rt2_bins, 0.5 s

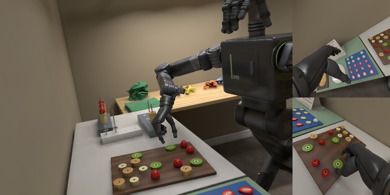R 397 -97 66, -9 36 -93, 97 26 0, 35, tips 15 13 125, 15 81 126, 6 44 74, -10 40 66, -21 39 60. L 362 328 484, 0 0 -100, -100 1 0, 96, tips 15 12 123, 21 -106 124, 4 -106 125, -13 -107 122, -28 -104 102. Base. Camera 785 761 480, -33 -91 -23, -92 37 -13

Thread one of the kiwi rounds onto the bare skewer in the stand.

0 127 128 120 128 128 128 162 128 128 128 128 128 128 128 128 128 128 128 128 128 128 128 128 128 128 128 128 128 0 128 128 128 128 128 128 128 128 128 128 128 128 128 128 128 128 128 128
